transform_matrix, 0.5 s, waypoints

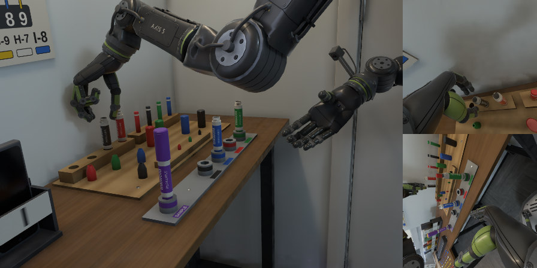R 233 113 833, -6 100 8, 61 10 -79, 96, tips 15 -12 123, 21 106 124, 4 106 125, -13 107 122, -28 104 102. L 566 389 852, 0 0 -100, -75 -67 0, 34, tips 15 -22 125, 23 -72 126, 6 -71 125, -10 -40 66, -22 -39 60. Camera -161 775 1045, 70 -65 -30, -70 -71 -6
right matrix: 0.792 0.608 -0.059 0.233 0.000 0.097 0.995 0.113 0.611 -0.788 0.077 0.833; gripper: 0.096; thumb: 0.015 -0.012 0.123; index: 0.021 0.106 0.124; middle: 0.004 0.106 0.125; ring: -0.013 0.107 0.122; little: -0.028 0.104 0.102
left matrix: 0.666 -0.746 0.001 0.566 -0.746 -0.666 -0.005 0.389 0.004 0.002 -1.000 0.852; gripper: 0.034; thumb: 0.015 -0.022 0.125; index: 0.023 -0.072 0.126; middle: 0.006 -0.071 0.125; ring: -0.010 -0.040 0.066; little: -0.022 -0.039 0.060

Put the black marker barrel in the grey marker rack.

right matrix: 0.791 0.609 -0.059 0.233 0.000 0.097 0.995 0.113 0.612 -0.787 0.077 0.833
left matrix: 0.660 -0.752 0.002 0.565 -0.752 -0.660 -0.004 0.384 0.004 0.001 -1.000 0.817; thumb: 0.015 -0.021 0.125; index: 0.023 -0.071 0.126; ring: -0.010 -0.040 0.065; little: -0.021 -0.039 0.060
